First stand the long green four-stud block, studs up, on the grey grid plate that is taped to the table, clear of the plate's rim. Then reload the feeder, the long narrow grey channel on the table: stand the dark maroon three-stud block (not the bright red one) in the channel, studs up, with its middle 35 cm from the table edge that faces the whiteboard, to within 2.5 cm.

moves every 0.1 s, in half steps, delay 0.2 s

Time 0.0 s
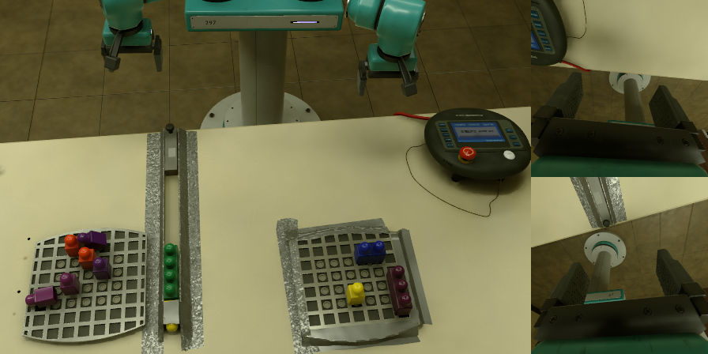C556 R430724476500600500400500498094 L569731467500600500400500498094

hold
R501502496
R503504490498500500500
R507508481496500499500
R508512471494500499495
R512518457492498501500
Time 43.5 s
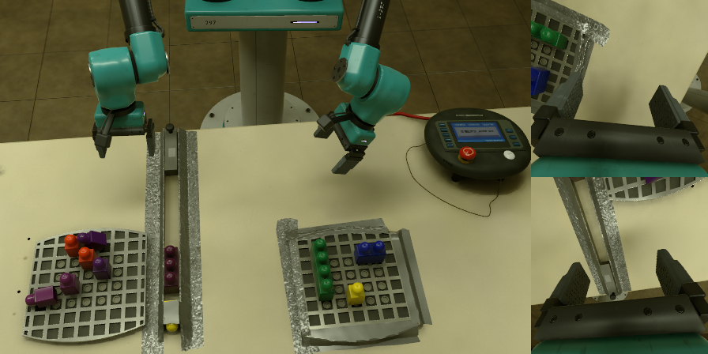C556 R428744431501597474400500494093 L538749434453587483467500594094

hold
hold
hold
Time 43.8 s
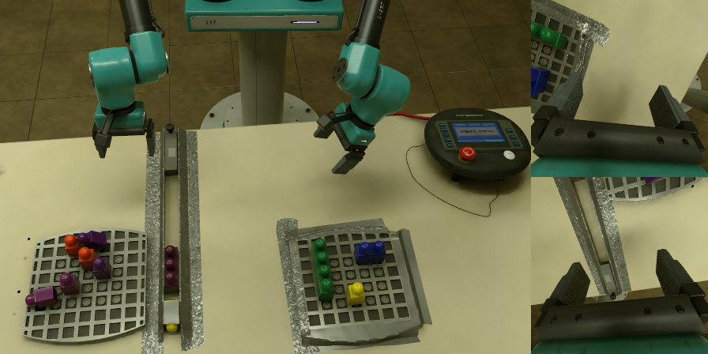C556 R428744431501597474400500494093 L538749434453587483467500594094

done
